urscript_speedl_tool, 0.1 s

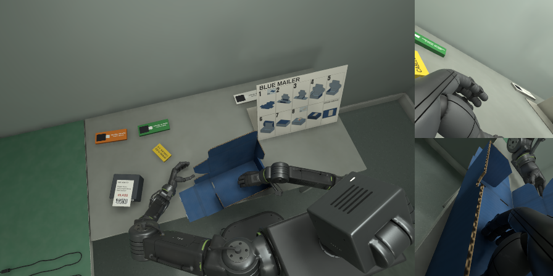R 158 1133 261, -2 99 10, -100 -1 -10, 66, tips 13 -1 104, 18 78 105, 4 78 105, -10 78 102, -23 78 91. L -115 1088 319, 90 21 38, 39 2 -92, 50, tips 13 -8 105, 17 -71 105, 4 -70 105, -11 -71 102, -23 -73 92. Base. Camera 1947, -3 92 40, 100 3 0

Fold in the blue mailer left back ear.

speedl(in_tool([0.000, 0.000, 0.000, 0.00, 0.00, 0.00]), a=5) # right
rq_move(55) # right
set_thumb([0.000, 0.000, 0.000]) # right
set_index([0.000, 0.000, 0.000]) # right
set_middle([0.000, 0.000, 0.000]) # right
set_ring([0.000, 0.000, 0.000]) # right
set_little([0.000, 0.000, 0.000]) # right
speedl(in_tool([0.004, 0.144, 0.033, 0.00, 0.00, 0.00]), a=5) # left
rq_move(96) # left
set_thumb([0.000, 0.000, 0.000]) # left
set_index([0.000, 0.000, 0.000]) # left
set_middle([0.000, 0.000, 0.000]) # left
set_ring([0.000, 0.000, 0.000]) # left
set_little([0.000, 0.000, 0.000]) # left
set_base([0.000, 0.000, 0.00])
